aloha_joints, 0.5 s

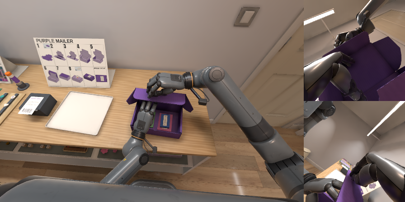R joints 22 37 -24 118 104 -60 -50, 452 32 1071, -4 64 -76, -5 76 64, 0, tips 15 46 121, 24 52 125, 6 53 125, -13 50 120. L joints -20 15 -43 111 40 33 -45, 472 23 951, 92 -27 -29, -28 8 -96, 96, tips 17 13 122, 29 -104 124, 6 -107 125, -18 -107 121. Torso joints 734. Base. Camera 123 6 1479, 59 5 -81, 8 -100 0
[-0.355, 0.269, -0.750, 1.936, 0.695, 0.578, -0.780, 1.00, 0.017, 0.013, 0.122, 0.029, -0.104, 0.124, 0.006, -0.107, 0.125, -0.018, -0.107, 0.121, 0.392, 0.648, -0.423, 2.063, 1.819, -1.039, -0.870, 0.00, 0.015, 0.046, 0.121, 0.024, 0.052, 0.125, 0.006, 0.053, 0.125, -0.013, 0.050, 0.120, 0.734, 0.000, 0.000, 0.000]

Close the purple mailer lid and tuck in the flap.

[-0.386, 0.275, -0.750, 1.980, 0.689, 0.559, -0.791, 1.00, 0.017, 0.013, 0.122, 0.029, -0.107, 0.123, 0.006, -0.107, 0.125, -0.018, -0.107, 0.121, 0.477, 0.663, -0.344, 2.005, 1.889, -1.110, -0.833, 0.00, 0.019, 0.060, 0.115, 0.023, 0.037, 0.119, 0.006, 0.042, 0.121, -0.013, 0.048, 0.119, 0.734, 0.000, 0.000, 0.000]
